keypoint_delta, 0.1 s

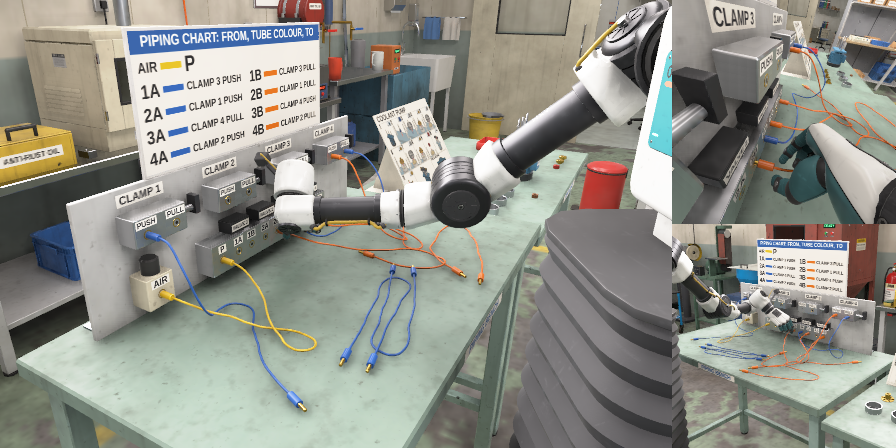R -97 467 1081, -37 89 28, 60 0 80, 8, tips 15 30 124, 16 63 125, 6 43 74, -10 40 66, -21 39 60. Base. Camera 528, 0 38 92, 100 -1 0

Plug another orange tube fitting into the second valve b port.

R498501502504499504497499494t500504500i500496500m500500500r500500500l500500500 B500500500
